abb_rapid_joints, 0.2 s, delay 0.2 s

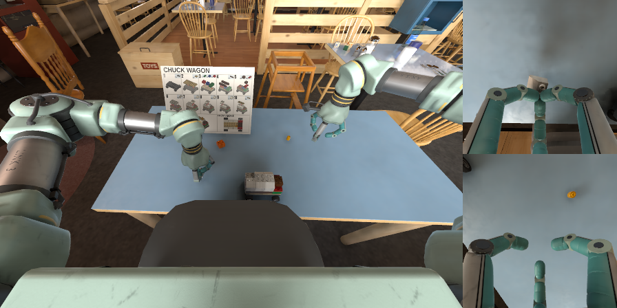R joints 102 51 -107 88 -112 98 -131, 535 -346 849, 0 0 -100, 73 -69 0, 40, tips 0 -28 133, 24 14 133, -25 14 133. L joints 89 32 -103 119 -126 94 -2, 412 118 768, 0 0 -100, 49 -87 0, 4, tips 0 10 133, 9 -5 133, -9 -5 132. Torso joints 254. Base. Head 0 52. Camera 102 -1 1282, 62 0 -79, 0 -100 0
T_ROB_R: MoveAbsJ [101.9,51.0,-107.4,88.5,-112.5,98.3,-130.9], vmax, fine, tool0;
T_ROB_R: g_MoveTo 40.3;
T_ROB_R: Set_thumb [0.0,-28.4,133.3];
T_ROB_R: Set_index [24.0,13.9,132.9];
T_ROB_R: Set_middle [-24.6,14.1,132.9];
T_ROB_L: MoveAbsJ [88.9,32.5,-103.1,118.5,-125.8,93.8,-2.1], vmax, fine, tool0;
T_ROB_L: g_MoveTo 3.7;
T_ROB_L: Set_thumb [0.0,9.7,132.5];
T_ROB_L: Set_index [8.6,-5.1,132.5];
T_ROB_L: Set_middle [-8.7,-4.7,132.5];
Set_torso [253.5];
Set_base [0.0,0.0,0.0];
Set_head [0.0,51.6];

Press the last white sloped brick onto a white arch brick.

T_ROB_R: Set_thumb [0.0,-27.9,133.4];
T_ROB_R: Set_index [24.2,13.8,132.8];
T_ROB_R: Set_middle [-23.9,13.8,133.2];
T_ROB_L: MoveAbsJ [96.2,32.9,-102.2,120.1,-118.5,95.0,-18.8], vmax, fine, tool0;
T_ROB_L: g_MoveTo 0.0;
T_ROB_L: Set_thumb [0.0,0.7,125.5];
T_ROB_L: Set_index [-4.3,1.9,122.4];
T_ROB_L: Set_middle [3.4,2.3,122.5];
Set_head [0.1,51.6];
